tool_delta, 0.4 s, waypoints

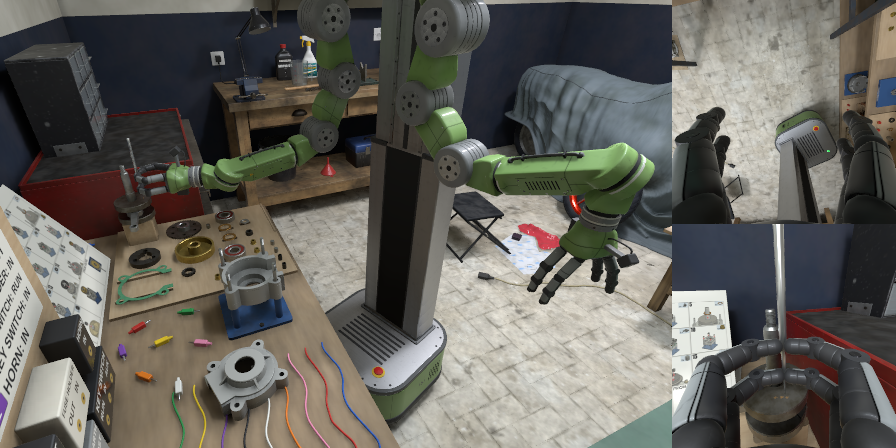R -566 456 988, -99 0 -11, -11 0 99, 0, tips 18 -8 130, 18 8 130, -18 7 130, -18 -7 130. L 471 518 595, 0 100 0, -98 0 -20, 126, tips 18 74 147, 18 -74 147, -18 -74 147, -18 74 147. Base. Camera 645, 0 52 85, 100 1 0

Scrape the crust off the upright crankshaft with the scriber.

R499495501499498500499t500515489i499477482m499478481r499523482 L501501501500500500500 B501500500
